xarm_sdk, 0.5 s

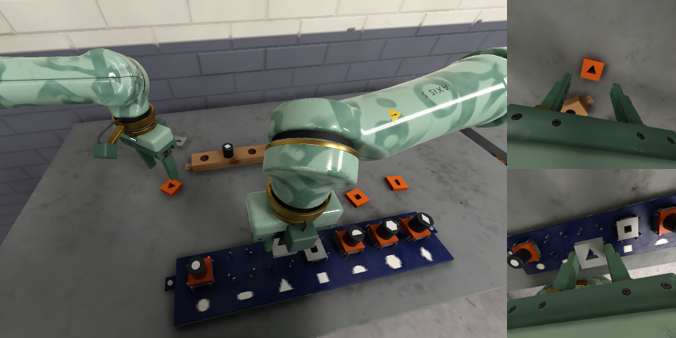R 308 -48 108, 1 1 -100, 19 -98 -1, 40. L 489 214 82, 0 0 -100, 47 88 0, 60. Base. Head 0 49. Camera 173 1 442, 66 0 -75, 0 -100 0
right.set_servo_cartesian([308.4, -47.5, 108.4, -179.6, -0.8, 10.9])
right.set_gripper_position(305)
left.set_servo_cartesian([489.4, 214.1, 82.5, -179.9, 0.1, 151.7])
left.set_gripper_position(467)
base.move(0.0, 0.0, 0.0)
head.move(0.1, 48.8)

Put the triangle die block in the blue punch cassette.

right.set_servo_cartesian([307.6, -48.3, 65.8, -179.7, -0.7, 11.3])
right.set_gripper_position(240)
left.set_servo_cartesian([490.7, 214.6, 38.2, -179.9, 0.1, 151.2])
base.move(0.0, -0.3, 0.0)
head.move(0.2, 48.7)
